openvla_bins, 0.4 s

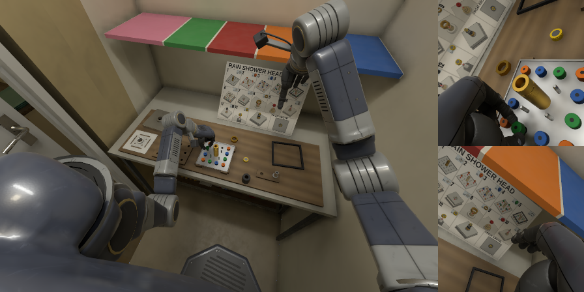R 201 -162 522, 0 61 79, 39 -73 56, 96, tips 15 -12 123, 21 106 124, 4 106 125, -13 107 122, -28 104 102. L -55 1 800, 0 61 80, -86 40 -31, 5, tips 15 -32 124, 16 -60 126, 7 -44 68, -10 -41 61, -21 -41 54. Camera 689, 0 -61 -80

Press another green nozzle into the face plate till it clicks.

128 128 128 128 128 128 255 128 128 128 128 128 128 128 128 128 128 128 128 128 128 128 129 130 128 128 128 128 0 128 128 128 128 128 128 128 128 128 128 128 128 128 128 128
